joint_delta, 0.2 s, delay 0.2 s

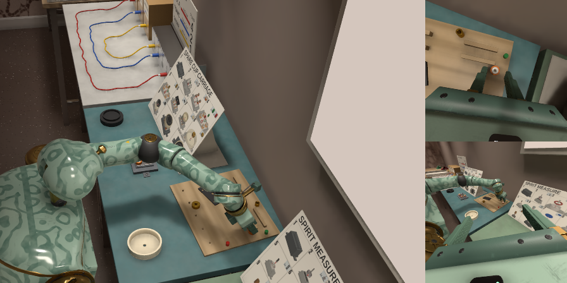R joints 44 49 70 143 -98 133 -40, 262 -313 325, 68 70 -22, 73 -63 24, 110. L joints 102 7 -91 67 -145 91 41, 685 23 51, 49 3 -87, 7 -100 0, 38. Torso joints 224. Base. Camera 87 -950 1347, 31 69 -65, 94 -34 8

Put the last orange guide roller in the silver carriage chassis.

L471486501456494461498500 B500500500
